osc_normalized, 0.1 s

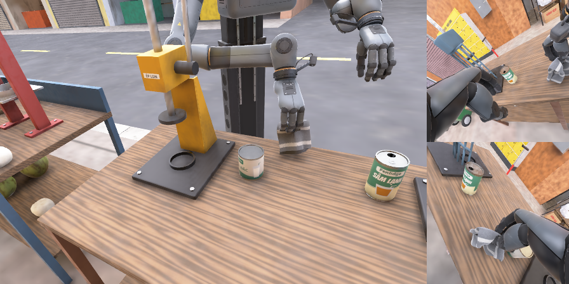R 504 -109 120, -13 4 -99, 94 -31 -13, 0, tips 17 46 123, 25 62 123, 6 57 125, -13 56 121. L 509 129 233, 12 -5 -99, -93 33 -13, 40, tips 17 -18 124, 26 -75 125, 6 -75 125, -15 -75 121. Camera 1048 -492 502, -81 20 -55, 30 95 -10

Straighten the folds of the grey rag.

[0.000, 0.000, 0.000, 0.000, 0.000, 0.000, 1.00, 0.000, 0.000, 0.000, 0.000, 0.000, 0.000, 0.000, 0.000, 0.000, 0.000, 0.000, 0.000, 0.000, 0.000, 0.000, 0.000, 0.000, 0.000, 0.16, 0.000, 0.000, 0.000, 0.000, 0.000, 0.000, 0.000, 0.000, 0.000, 0.000, 0.000, 0.000]
